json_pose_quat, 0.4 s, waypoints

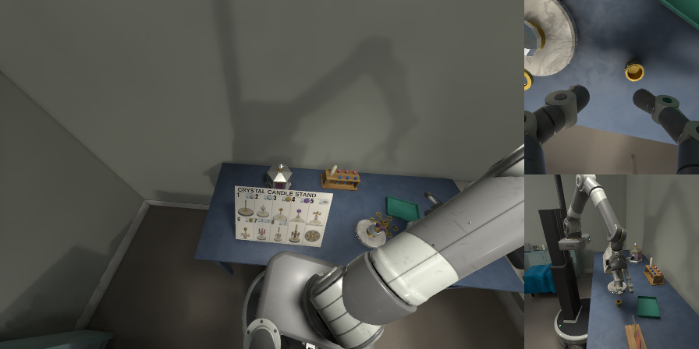R 443 -415 154, 0 1 -100, 36 -93 -1, 45, tips 0 -35 175, 30 124 157, 0 33 178, -30 121 160. Base. Camera 11 176 905, 58 15 -80, 26 -97 0
{"arm": {"position": [0.443, -0.415, 0.154], "rotation": [0.004, -0.983, -0.184, 0.002], "gripper": 0.045, "thumb": [0.000, -0.035, 0.175], "index": [0.030, 0.124, 0.157], "middle": [0.000, 0.033, 0.178], "ring": [-0.030, 0.121, 0.160]}, "base": [0.000, 0.000, 0.000]}

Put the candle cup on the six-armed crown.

{"arm": {"position": [0.448, -0.456, 0.088], "rotation": [0.001, -0.981, -0.192, -0.001], "index": [0.030, 0.124, 0.158], "ring": [-0.030, 0.126, 0.156]}}
